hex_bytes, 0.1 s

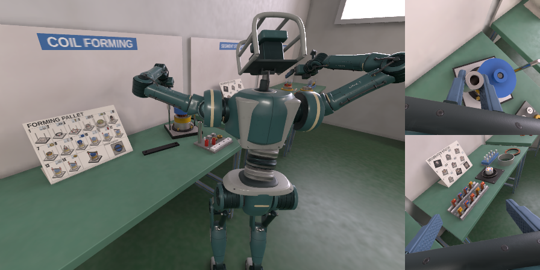R 571 155 1157, -2 47 88, 100 0 3, 110. L -232 287 1273, 6 76 65, 100 0 -9, 24. Base. Camera 599, 1 43 90, 100 -2 0

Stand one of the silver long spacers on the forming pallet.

80080080080080080000076A7FA8C6800800800FFF800800800
